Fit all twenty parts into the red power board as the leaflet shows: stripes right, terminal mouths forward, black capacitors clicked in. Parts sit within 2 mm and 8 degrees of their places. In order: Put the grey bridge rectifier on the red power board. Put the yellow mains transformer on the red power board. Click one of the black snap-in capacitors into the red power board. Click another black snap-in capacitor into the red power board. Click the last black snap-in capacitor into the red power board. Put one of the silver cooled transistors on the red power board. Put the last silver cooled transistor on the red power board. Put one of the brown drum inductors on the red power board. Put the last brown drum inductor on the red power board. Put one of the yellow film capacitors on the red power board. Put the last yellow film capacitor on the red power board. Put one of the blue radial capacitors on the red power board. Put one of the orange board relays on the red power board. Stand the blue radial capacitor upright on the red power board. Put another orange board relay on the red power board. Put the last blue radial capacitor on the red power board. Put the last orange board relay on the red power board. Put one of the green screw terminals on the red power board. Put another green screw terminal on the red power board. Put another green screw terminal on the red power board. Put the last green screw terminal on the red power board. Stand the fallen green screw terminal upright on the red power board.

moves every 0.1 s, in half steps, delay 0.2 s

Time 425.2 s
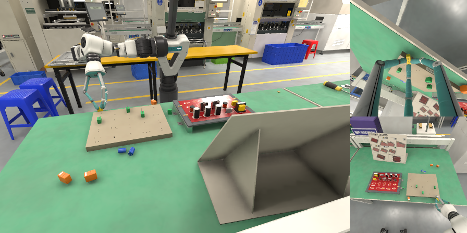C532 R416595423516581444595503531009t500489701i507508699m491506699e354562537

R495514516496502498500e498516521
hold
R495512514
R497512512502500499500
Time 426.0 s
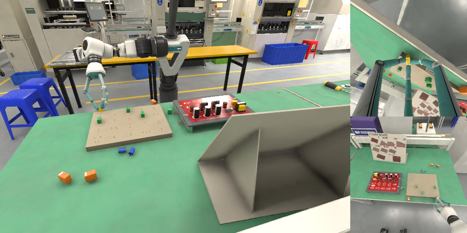C532 R415596424517577438595503531011t500487702i505508698m488506699e353565543

R497512512
R498512511500502500500
hold
R498512511500500500500
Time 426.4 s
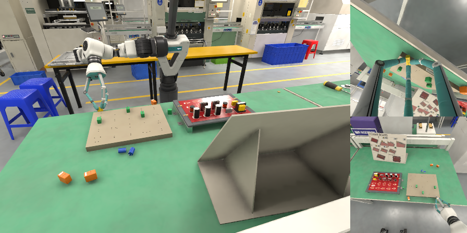C532 R415596424518576437595503531011t500487702i505508698m488506700e353566544

R498512511
R498512511500500497500
R498512511500502497500
hold
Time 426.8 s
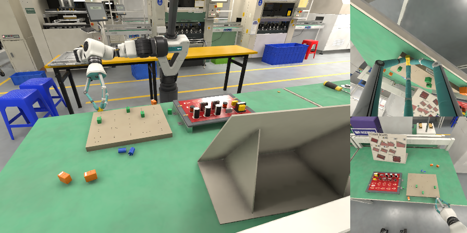C532 R415596424518575436595504531011t500487702i505507698m488506700e353566545

R498512511502502499500
R497512512502502499500
hold
R497512512500500497500
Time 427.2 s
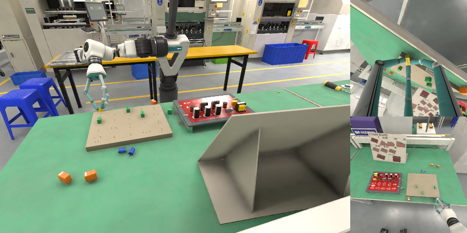C532 R415596424518573435595503530011t500487702i505507698m488506699e353567546

hold
R498512511502500499500
R498512511500502500500
hold
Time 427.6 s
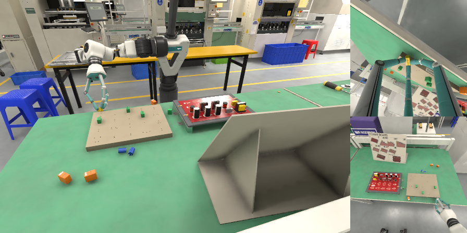C532 R415596424519572433595503531011t500487702i504507698m488506700e353567548

R497512510
R497512510500502497500
hold
R497512512500500497500
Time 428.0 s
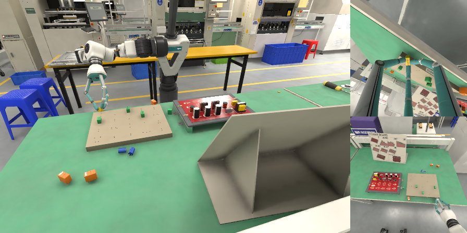C532 R415597425519571432595504530011t500487702i504507698m488506700e353568549

hold
R498512511500500500500
hold
R497512510502502499500
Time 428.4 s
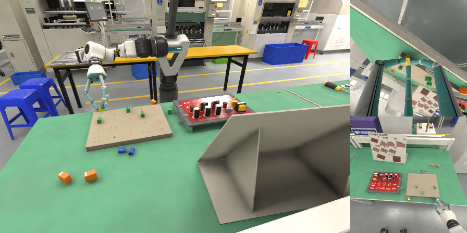C532 R415597425520570431595503531011t500486702i504507698m488506700e353568550

R495512511500502497500
hold
hold
R498510511502502499500
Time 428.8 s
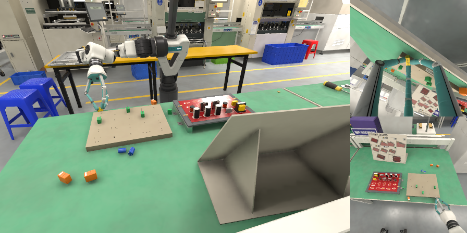C532 R415597425520569430595504530011t500487702i504507697m488507700e353568551

R498510511502502499500
R498512511499500498500e501514512
hold
hold
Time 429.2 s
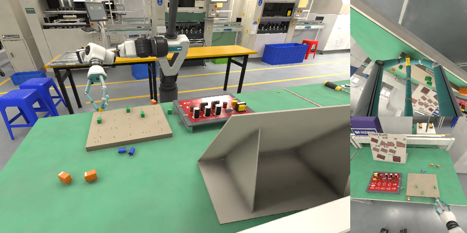C532 R415597425520567429595504530011t500487702i504507698m488507700e353569553

hold
R497510510
hold
hold
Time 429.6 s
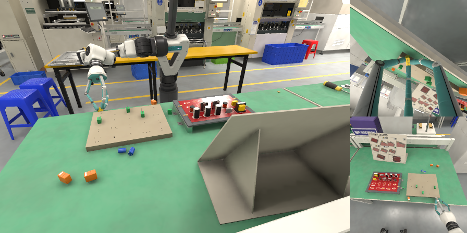C532 R415597425520566428595504531011t500486702i504507698m488507700e353570554

R497510510504502499500
hold
hold
hold
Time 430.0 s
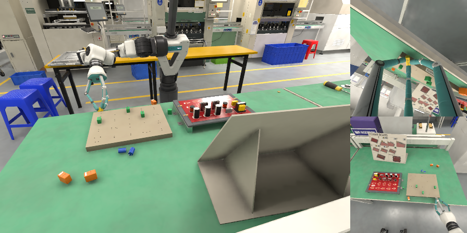C532 R415597425521566428595504531011t500487702i504507698m488507700e353571554

R499510506
R499512506
hold
R499512506
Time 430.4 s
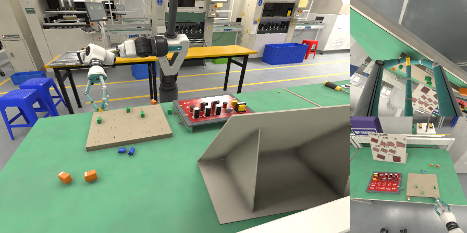C532 R415597425520566428595504530011t500487702i505507698m488507700e353570554

hold
R499512506
R498512504
hold
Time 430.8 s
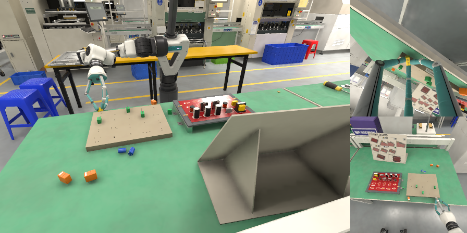C532 R415597425520566428595504530011t500487702i505507698m488507700e353570553

R498514504
hold
hold
hold
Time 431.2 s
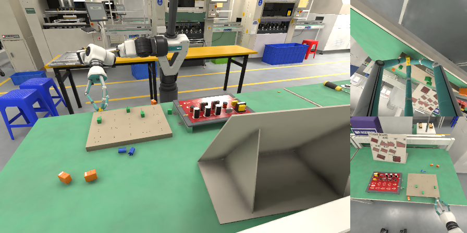C532 R415597425520566428595504530011t500487702i505508698m489507699e353570553

hold
hold
R500514503
hold
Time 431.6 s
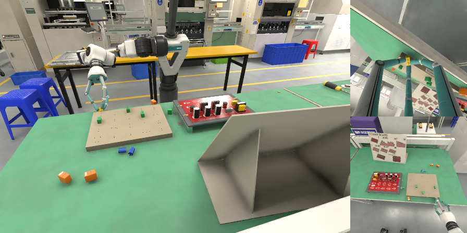C532 R415597425520566428595504530011t500487702i505508698m489507699e353570553

hold
hold
hold
hold
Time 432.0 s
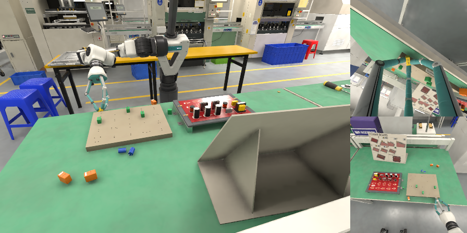C532 R415598425520566428595504530011t500487702i505508698m489507699e353570553

hold
hold
hold
hold
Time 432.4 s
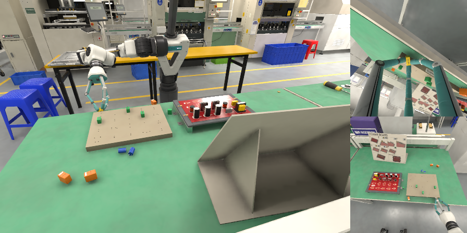C532 R415598425520566428595504530010t500487702i505508698m490507699e353570553

R497512502
hold
hold
hold
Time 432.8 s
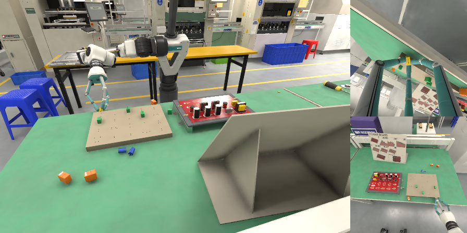C532 R415598425520566428595504530010t500487702i505508698m490507699e353570553

R498512504
hold
hold
hold
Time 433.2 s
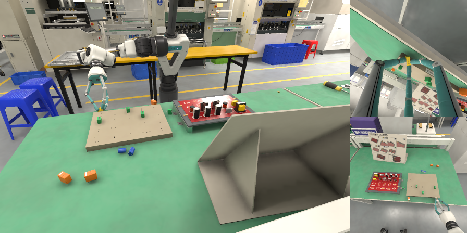C532 R415598425520566428595504530010t500487702i506508698m490507698e353570553

hold
hold
hold
R498512504
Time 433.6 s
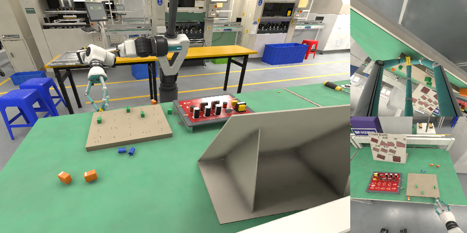C532 R415598425520566428595504530010t500487702i506508698m490507698e353570553

hold
hold
hold
hold
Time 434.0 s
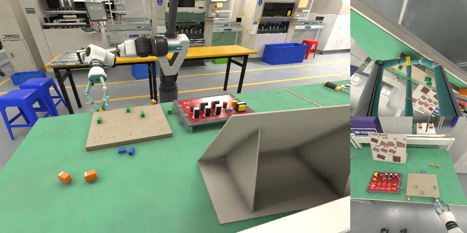C532 R415598425520566428595504530010t500487702i506508698m490507698e353570553

hold
hold
hold
hold
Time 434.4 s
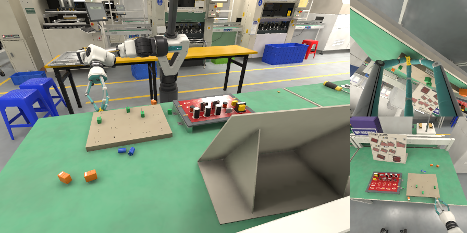C532 R415598425520566428595504530010t500487702i506508698m491507698e353570553

hold
hold
hold
R498512504502502499500
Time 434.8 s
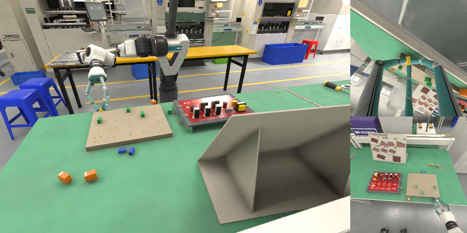C532 R415598425520566428595504530010t500487702i506508698m491507698e353570553

R498512504499502498500
R496512505496500498500
R496512505496500498500
R496512505496500498500
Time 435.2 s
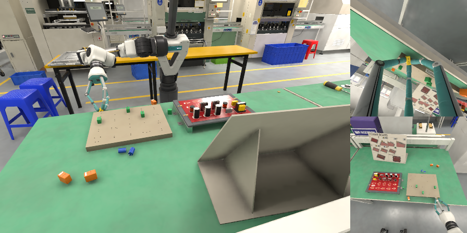C532 R415598425520566427595504530010t500488702i506508698m491507698e353570554

R496514505498502497500
R496514505498502497500
R496514505496502498500
hold
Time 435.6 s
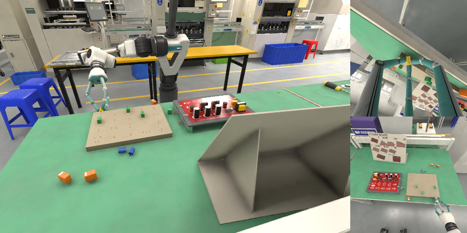C532 R415598425521563425595504530010t500488702i506508698m491507698e353571556

R496514505499500498500
hold
hold
hold
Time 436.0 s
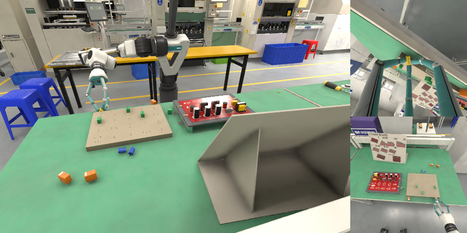C532 R415598425521560423595504530010t500488702i506508698m491507698e353572558

hold
hold
hold
hold
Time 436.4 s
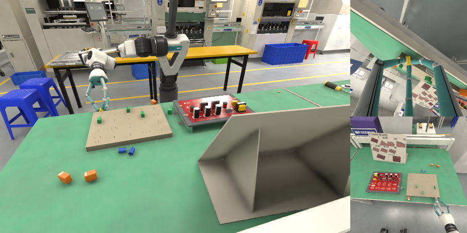C532 R415598425522559423595504530010t500488702i506508698m491507698e353572558

hold
hold
hold
hold
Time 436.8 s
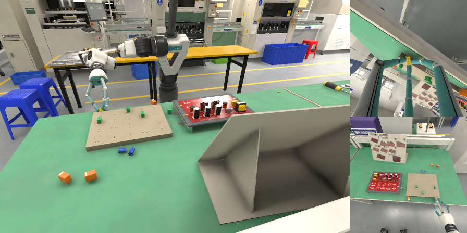C532 R415598425522559423595504530010t500488702i506508698m491507698e353572559

hold
hold
hold
hold
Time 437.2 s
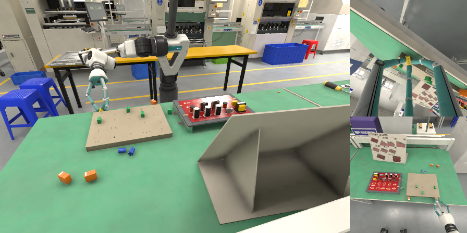C532 R415598425522559423595504530010t500488702i506508698m491507698e353572559

hold
hold
hold
hold
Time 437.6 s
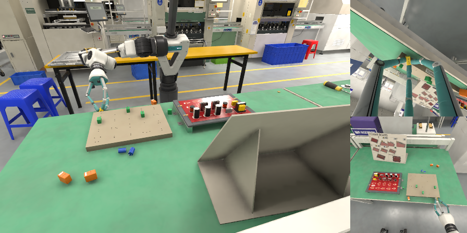C532 R415598425522559423595504530010t500488702i506508698m491507698e353573559

hold
hold
hold
hold
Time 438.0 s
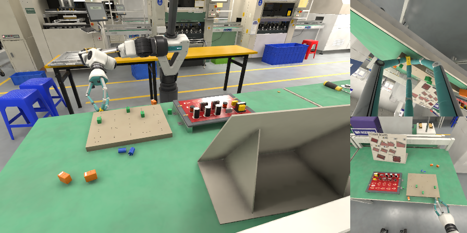C532 R415598425522559423595504530010t500488702i506508698m491507698e353573559

hold
hold
hold
hold
